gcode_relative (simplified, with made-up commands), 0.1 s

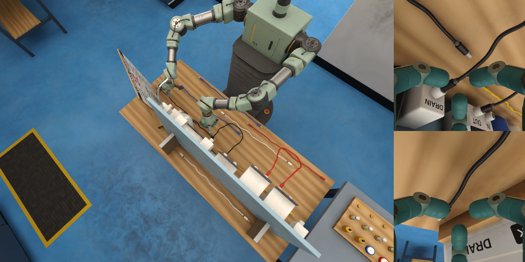R 578 -388 60, 16 -27 -95, 98 -2 17, 24, tips 0 -20 133, 17 10 133, -18 10 133. L 588 55 106, 12 28 -95, -98 17 -7, 24, tips 0 20 133, 18 -10 133, -17 -10 133. Base. Camera 910 340 1301, -20 -26 -94, -70 71 -5

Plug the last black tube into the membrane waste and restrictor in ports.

T1 G91 G1 X0.0 Y0.4 Z0.2 A0.0 B0.0 C0.0 S24.2
M100 (base) 0.0 -20.3 0.0
